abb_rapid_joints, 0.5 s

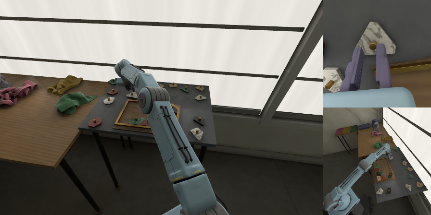R joints 8 67 23 34 -59 75 -154, 835 -68 898, 33 -23 -91, -59 -81 -1, 21. Torso joints 448. Base. Head -27 40. Camera 16 147 1445, 68 -35 -64, -45 -89 0
MoveAbsJ [7.9,66.7,23.0,34.4,-59.3,75.1,-154.4], vmax, fine, tool0;
g_MoveTo 20.9;
Set_torso [448.1];
Set_base [0.0,0.0,0.0];
Set_head [-26.9,40.0];

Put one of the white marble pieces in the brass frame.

MoveAbsJ [7.8,67.9,22.7,35.3,-59.3,73.0,-152.5], vmax, fine, tool0;
